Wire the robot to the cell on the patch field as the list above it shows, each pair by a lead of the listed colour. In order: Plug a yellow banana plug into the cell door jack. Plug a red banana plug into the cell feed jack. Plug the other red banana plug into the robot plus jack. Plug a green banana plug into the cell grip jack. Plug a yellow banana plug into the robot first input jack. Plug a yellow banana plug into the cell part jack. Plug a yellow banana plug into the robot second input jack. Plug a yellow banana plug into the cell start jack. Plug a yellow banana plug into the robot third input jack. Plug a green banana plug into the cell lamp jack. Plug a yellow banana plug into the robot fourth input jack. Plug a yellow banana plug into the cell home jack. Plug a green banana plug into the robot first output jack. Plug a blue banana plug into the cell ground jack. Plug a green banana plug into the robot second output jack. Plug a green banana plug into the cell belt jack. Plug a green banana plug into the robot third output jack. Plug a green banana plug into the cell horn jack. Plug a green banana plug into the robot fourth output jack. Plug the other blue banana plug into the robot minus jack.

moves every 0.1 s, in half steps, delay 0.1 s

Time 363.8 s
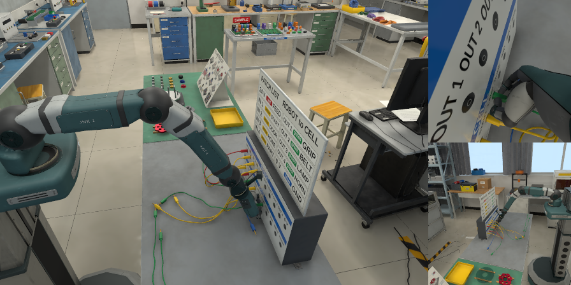C536 R545710432548559564513568428004t518534606i518561609m507545562e460591410

Ri499509498m500499506
R500500498t500496500i500505499m500500506
R498498498i500501500m500500506
R487488492500502498500i500498500m500499505
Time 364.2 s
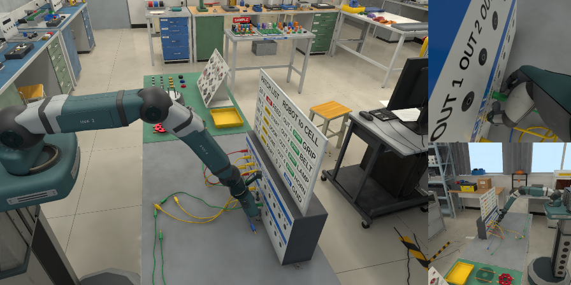C536 R545709432548560564513568428016t517526607i517569607m507545569e460591410

R470472483501502494500m500499504
R446458480497494492500i500499500m500499503
R428450481491484493500
R411448487483470493500
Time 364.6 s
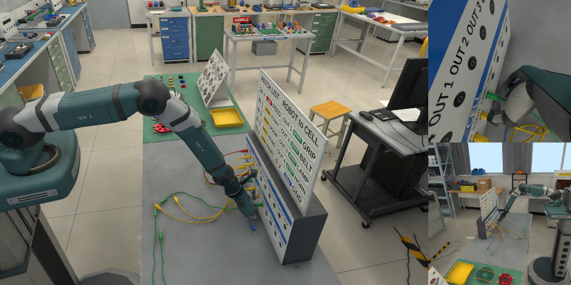C536 R537703428549558565518566427015t517526607i517568608m507543574e457578409

R400448491477458495500
R396448493472452496500
R398452493472452498500
R406466496472452496500
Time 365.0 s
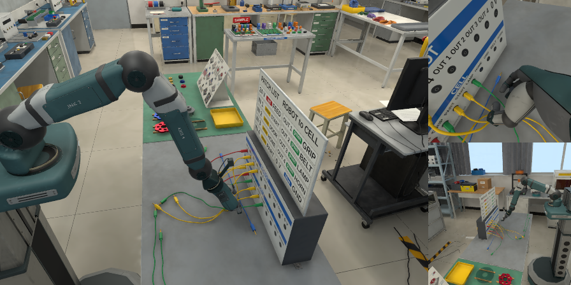C536 R517693426533568566541553425015t517526607i517568608m507543574e451561407

R415482502473450494500
R422502507473450494500
R428516512473450494500
R431528514475452494500
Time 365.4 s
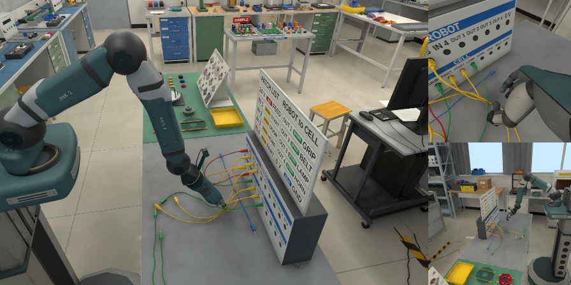C536 R499691425514579559567536435015t517526607i517568608m507543574e448555408

R433532514475452492500
R433534512475452490500
R432534510475452490500
R432532510473452490500
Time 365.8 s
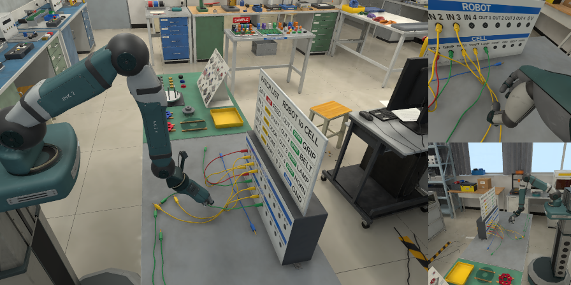C536 R485697427501589546588521457015t517526607i517568608m507543574e449559411

R430530510473452492500
R428528512475452490500
R425528513475452490500
R428528512475452490500
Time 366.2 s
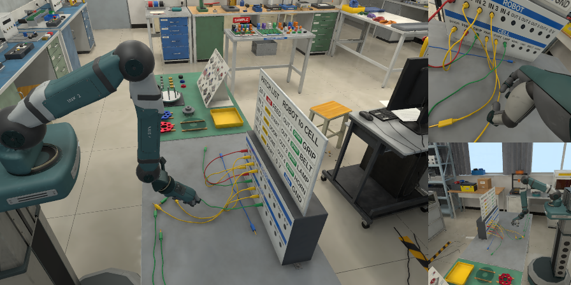C536 R470704428495596528599509487015t517526607i517568608m507543574e451565416

R432530510475452488500
R432530508475452488500
R434528508477452489500
R442524508481460491500
